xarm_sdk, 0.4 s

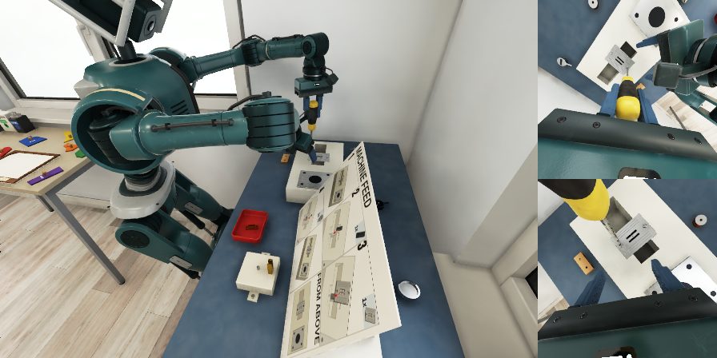R 482 21 99, 37 34 -86, 67 -74 0, 80. L 520 64 228, 0 0 -100, -99 -17 0, 29. Base. Camera 316 -705 577, 4 79 -62, 99 -10 -7
right.set_servo_cartesian([481.9, 20.6, 99.2, -179.9, -30.2, 42.2])
right.set_gripper_position(620)
left.set_servo_cartesian([520.0, 63.8, 227.7, 179.9, -0.1, -80.5])
left.set_gripper_position(224)
base.move(0.0, 0.0, 0.0)

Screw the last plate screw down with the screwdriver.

right.set_servo_cartesian([481.9, 20.6, 99.4, -179.9, -30.2, 42.2])
left.set_servo_cartesian([520.3, 63.6, 227.5, 179.9, -0.1, -23.9])
left.set_gripper_position(0)
